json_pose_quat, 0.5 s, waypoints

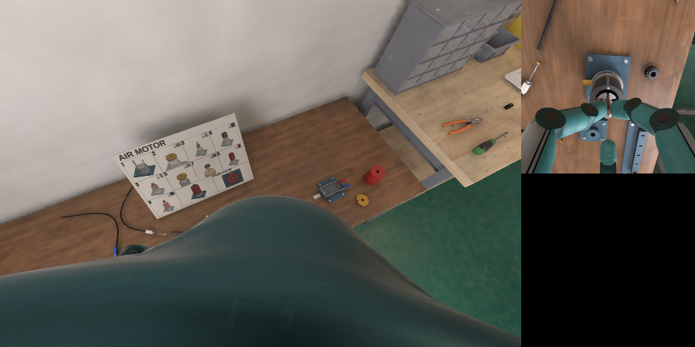R 82 335 144, -1 0 -100, -99 -11 1, 28, tips 0 -10 152, 9 5 152, -40 23 152. Base. Camera 92 9 868, 44 6 -90, 14 -99 0
{"arm": {"position": [0.082, 0.335, 0.144], "rotation": [0.002, 0.746, -0.666, -0.002], "gripper": 0.028, "thumb": [0.000, -0.010, 0.152], "index": [0.009, 0.005, 0.152], "middle": [-0.040, 0.023, 0.152]}, "base": [0.000, 0.000, 0.000]}

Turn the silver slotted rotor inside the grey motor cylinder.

{"arm": {"position": [0.081, 0.337, 0.135], "rotation": [0.001, 0.726, -0.688, 0.000], "middle": [-0.040, 0.023, 0.153]}, "base": [0.001, 0.000, 0.001]}
